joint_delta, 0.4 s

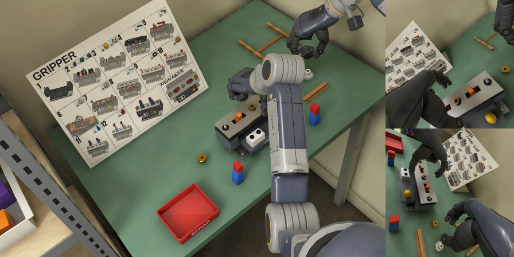R joints 45 52 -46 77 61 -84 -36, 571 -258 148, 0 0 -100, 71 70 0, 26, tips 15 26 125, 24 68 126, 7 68 125, -10 40 66, -22 39 60. L joints -28 43 -11 73 -16 -85 35, 571 -62 125, 3 1 -100, -100 1 -3, 75, tips 15 -2 124, 23 -92 126, 6 -92 125, -10 -40 66, -21 -39 60. Torso joints 596. Base. Camera 37 369 940, 55 -26 -79, -60 -79 -16

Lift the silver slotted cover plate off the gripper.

R500500500500500500500501t500500500i500500500m500500500r500500500l500500499 L501487501487501526508493t500492500i500502500m500503500r500499500l500500499 B500500500
